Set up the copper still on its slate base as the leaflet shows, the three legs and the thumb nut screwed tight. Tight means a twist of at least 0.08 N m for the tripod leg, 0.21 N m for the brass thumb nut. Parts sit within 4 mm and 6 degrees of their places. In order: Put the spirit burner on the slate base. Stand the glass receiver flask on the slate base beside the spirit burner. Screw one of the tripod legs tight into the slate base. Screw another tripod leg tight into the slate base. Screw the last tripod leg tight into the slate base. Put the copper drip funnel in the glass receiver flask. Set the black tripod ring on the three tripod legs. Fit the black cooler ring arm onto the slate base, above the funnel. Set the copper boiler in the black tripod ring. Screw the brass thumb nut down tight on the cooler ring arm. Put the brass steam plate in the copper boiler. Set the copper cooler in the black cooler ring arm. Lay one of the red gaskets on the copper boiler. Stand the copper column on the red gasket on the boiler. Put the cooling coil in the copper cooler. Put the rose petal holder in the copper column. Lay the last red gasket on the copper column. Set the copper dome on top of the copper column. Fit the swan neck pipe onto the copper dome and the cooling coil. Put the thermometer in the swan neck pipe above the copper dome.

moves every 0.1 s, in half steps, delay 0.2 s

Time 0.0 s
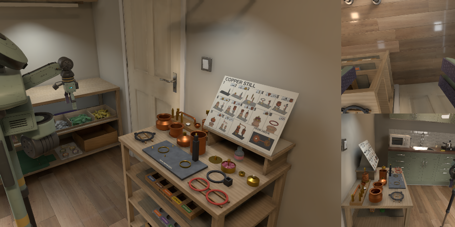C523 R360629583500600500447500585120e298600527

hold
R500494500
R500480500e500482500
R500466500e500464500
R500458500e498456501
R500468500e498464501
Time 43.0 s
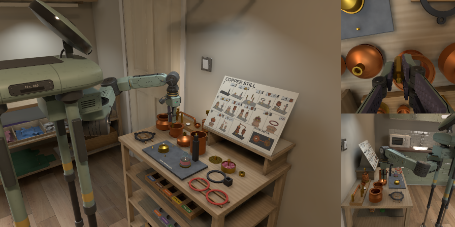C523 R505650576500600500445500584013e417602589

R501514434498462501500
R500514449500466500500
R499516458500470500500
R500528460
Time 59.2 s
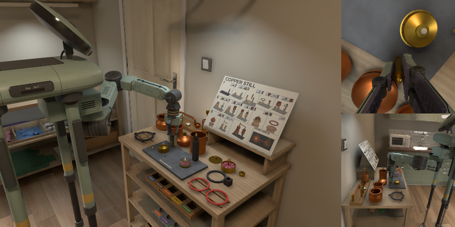C523 R506666553499600500409499542013e423594587

R500498500498610501500
R500500500498618501500e500526506
R500500500497618499500
R500500500497616499500e500528506
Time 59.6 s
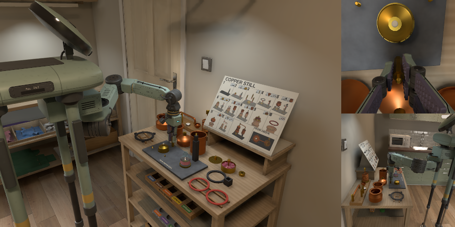C523 R505666553499600500473500596013e423600588

R500498500498618501500
R502500499500616500500e504526505
R502500499499616498500e501520502
R502500499497620499500
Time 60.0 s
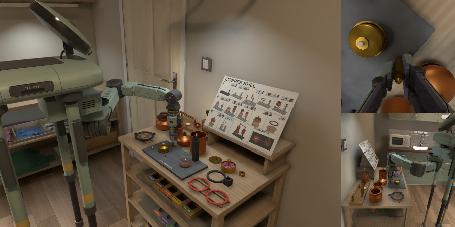C523 R505667553499600500554500584013e424606589

R502500499497620499500e501520502
R502500499498618501500
R501500497497618499500
R501500497497616499500e501518502
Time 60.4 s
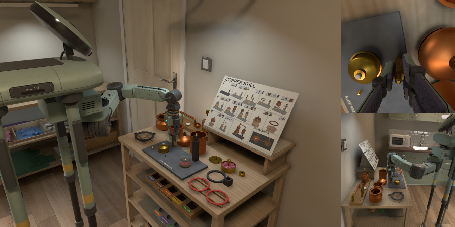C523 R505667553499600500599501514013e424610590

R501500497497618499500
R501500497498616501500
R501500497498618501500e501516502
R501500497497618499500
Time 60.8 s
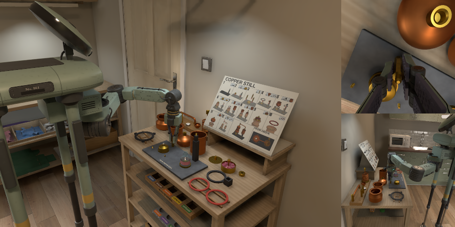C523 R505667553499600500576501435013e424615590

R501500497497620499500e503514501
R501500497498616501500
R501500497498606501500
R501500497498584501500
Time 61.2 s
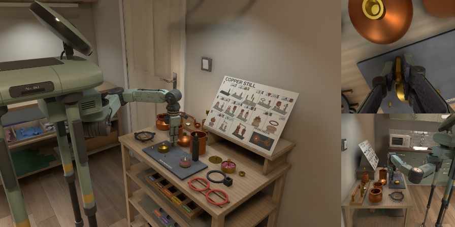C523 R505667553499600501511501401013e425618590

R501498497498552501500
R499498498498524501500
hold
hold
